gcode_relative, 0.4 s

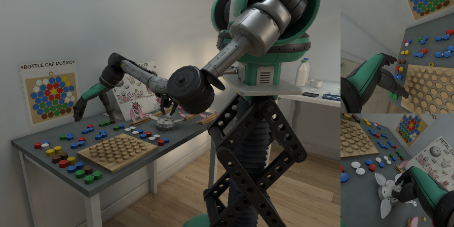R 290 -279 83, 11 1 -99, 98 -19 11, 9, tips 15 30 124, 15 64 126, 7 44 74, -10 40 66, -21 39 59. L 549 15 166, 0 0 -100, -100 0 0, 96, tips 15 12 123, 21 -106 124, 4 -106 125, -13 -107 122, -28 -104 102. Base. Camera 279 882 476, 0 -95 -32, -100 0 1

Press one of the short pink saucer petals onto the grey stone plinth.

T1 G91 G1 X-33.0 Y-41.9 Z6.3 A0.5 B1.6 C20.3 S9.3
